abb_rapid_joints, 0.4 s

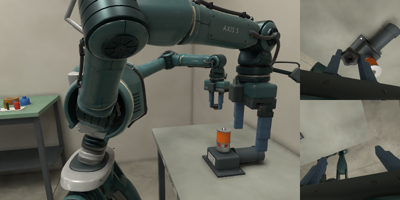R joints -23 131 32 105 126 -83 33, 409 -309 323, 0 0 -100, 0 -100 0, 110. L joints 109 45 -102 96 -77 90 86, 483 219 236, 0 0 -100, 60 -80 0, 37. Torso joints 394. Base. Camera 203 -765 523, -3 97 -25, 100 2 -3
T_ROB_R: MoveAbsJ [-23.2,130.7,32.3,105.3,126.4,-83.0,32.7], vmax, fine, tool0;
T_ROB_R: g_MoveTo 110.0;
T_ROB_L: MoveAbsJ [108.9,44.9,-102.4,95.8,-76.8,89.6,86.3], vmax, fine, tool0;
T_ROB_L: g_MoveTo 36.9;
Set_torso [394.2];
Set_base [0.0,0.0,0.0];

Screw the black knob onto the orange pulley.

T_ROB_R: MoveAbsJ [-23.2,130.7,32.3,105.2,126.4,-83.1,32.6], vmax, fine, tool0;
T_ROB_L: MoveAbsJ [108.3,33.8,-101.3,93.7,-75.1,88.3,98.4], vmax, fine, tool0;
T_ROB_L: g_MoveTo 0.2;
Set_torso [393.0];
Set_base [-0.1,0.2,0.0];
